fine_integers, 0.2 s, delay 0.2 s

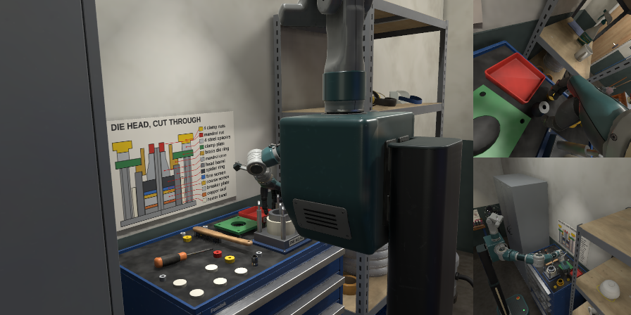R 586 -433 70, 0 0 -100, 10 -99 0, 45, tips 15 17 125, 24 77 125, 6 76 125, -10 40 66, -21 39 60. Base. Camera -296 634 496, 69 -70 -16, -72 -70 -4
58560,-43342,6973,-31345,-1615,-15,4452,1523,1669,12459,2359,7658,12530,634,7585,12537,-983,4021,6646,-2141,3895,5961,0,0,0

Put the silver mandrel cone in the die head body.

58687,-43397,4665,-31345,-1622,-15,4416,1531,1674,12464,2355,7648,12496,633,7606,12542,-992,3994,6614,-2123,3898,5981,1,3,0
